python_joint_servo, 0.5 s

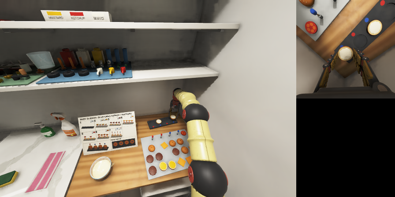R joints 7 43 14 55 0 68 24, 788 -99 81, -1 0 -100, 51 86 -1, 55. Torso joints 198. Base. Camera 70 187 807, 82 -3 -57, -4 -100 0
arm.servo_j([0.130, 0.742, 0.252, 0.962, -0.003, 1.191, 0.412])
arm.gripper.move(0.055)
torso.move(0.198)
base.move(0.000, 0.000, 0.000)

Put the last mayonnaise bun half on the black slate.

arm.servo_j([0.124, 0.826, 0.240, 0.893, -0.001, 1.175, 0.416])
arm.gripper.move(0.051)
